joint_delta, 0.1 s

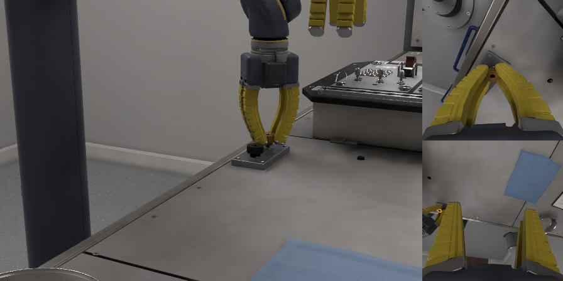R joints 80 64 -76 86 124 -117 72, 591 -529 1030, 0 0 -100, -20 -98 0, 110. L joints 70 -13 -101 68 -134 93 166, 498 -226 807, 1 0 -100, 95 32 1, 11. Camera 540 -1278 1103, -13 95 -27, 99 13 0

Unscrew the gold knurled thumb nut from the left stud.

L498501504499499502516492
